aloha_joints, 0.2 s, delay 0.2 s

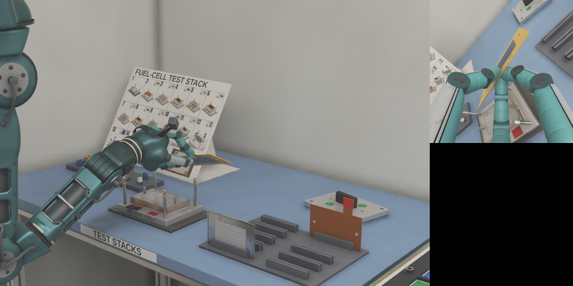R joints -6 -13 138 41 -23 129, 504 85 172, 91 17 -37, -29 -36 -89, 0, tips 0 -9 153, 6 3 152, -6 3 152. Torso joints 635. Base. Camera -216 -1256 641, 49 83 -27, 86 -51 0
[-0.109, -0.220, 2.407, 0.719, -0.409, 2.248, 0.00, 0.000, -0.009, 0.153, 0.006, 0.003, 0.152, -0.006, 0.003, 0.152, 0.635, 0.000, 0.000, 0.000]

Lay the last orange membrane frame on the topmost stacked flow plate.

[-0.503, -0.250, 2.207, 0.862, 0.154, 2.089, 0.00, 0.000, 0.005, 0.145, -0.008, -0.005, 0.142, 0.009, -0.005, 0.141, 0.635, 0.000, 0.000, 0.000]
